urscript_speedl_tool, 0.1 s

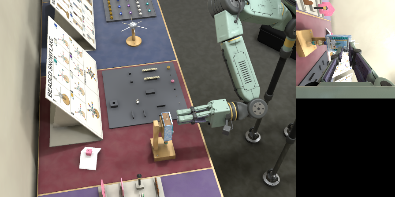R 109 955 747, -98 0 -17, 0 -100 0, 17. Base. Camera 1110, 0 75 66, 100 0 0

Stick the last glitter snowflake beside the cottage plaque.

speedl(in_tool([0.007, 0.000, 0.033, 0.00, 0.00, 0.00]), a=5)
rq_move(227)
set_base([0.000, 0.000, 0.00])
